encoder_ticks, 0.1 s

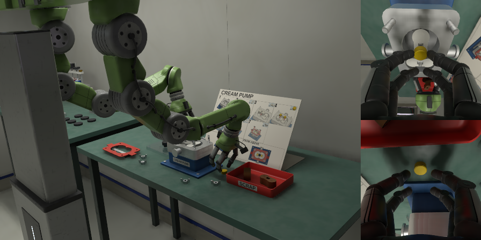R joints 4 6 28 60 161 117 -42, 526 -144 885, -1 35 -94, -100 -1 0, 35, tips 18 -25 147, 18 26 147, -18 26 146, -18 -25 147. L joints -15 -5 51 63 150 131 -28, 496 11 990, -1 -30 -95, 100 0 -1, 20, tips 18 17 147, 18 -19 146, -18 -11 145, -18 12 145. Torso joints 840. Base. Camera -444 -1004 1465, 64 71 -29, 73 -68 -7
2096,2114,2362,2735,3881,3379,1567,35,18,-25,147,18,26,147,-18,26,146,-18,-25,147,1879,1986,2627,2769,3756,3535,1732,20,18,17,147,18,-19,146,-18,-11,145,-18,12,145,840,0,0,2048

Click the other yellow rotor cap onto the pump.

2095,2122,2343,2723,3896,3346,1577,28,18,-20,147,18,20,147,-18,21,146,-18,-20,147,1880,1985,2616,2771,3765,3519,1738,5,18,13,146,19,-13,145,-18,-10,145,-18,12,145,840,0,0,2048
